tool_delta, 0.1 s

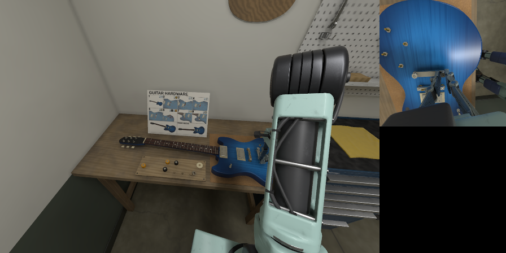R 385 602 413, 0 100 0, 5 0 -100, 14. Base. Head 15 42. Camera 688, 0 67 74, 100 0 0

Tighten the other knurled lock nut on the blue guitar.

R499500499500500504490 B500500500
